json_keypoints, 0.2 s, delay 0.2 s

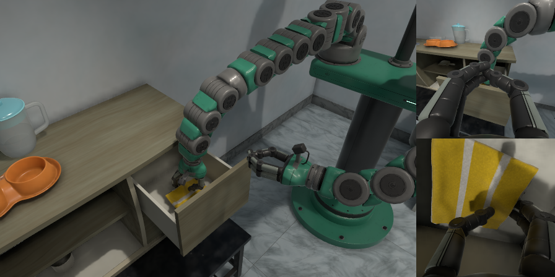R 833 -296 612, 1 -8 -100, 37 -92 8, 26, tips 0 7 139, 12 51 147, -12 50 147. L 802 -86 881, 21 -98 -6, -98 -21 -2, 0, tips 0 3 142, 12 0 144, -12 0 144. Camera 1279 233 1407, -55 -55 -64, -70 72 -2
{"right": {"points": [831.3, -287.0, 731.3, 824.2, -274.8, 609.9, 841.6, -317.5, 613.4], "thumb": [0.0, 7.2, 139.1], "index": [11.5, 50.7, 146.8], "middle": [-11.5, 50.3, 146.8]}, "left": {"points": [776.6, 31.2, 888.3, 791.8, -88.0, 881.0, 811.4, -83.9, 881.4], "thumb": [0.0, 2.7, 141.6], "index": [11.5, 0.3, 144.4], "middle": [-11.5, 0.4, 144.4]}}

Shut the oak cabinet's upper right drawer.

{"right": {"points": [831.4, -286.9, 731.3, 823.7, -273.3, 609.8, 842.1, -318.7, 613.5], "thumb": [0.0, 7.8, 139.6], "index": [11.5, 54.5, 147.6], "middle": [-11.5, 54.1, 147.6]}, "left": {"points": [776.5, 31.1, 888.3, 791.8, -88.1, 881.0, 811.3, -84.0, 881.4], "thumb": [0.0, 4.9, 141.5], "index": [11.5, -0.8, 144.4], "middle": [-11.5, -0.7, 144.4]}}
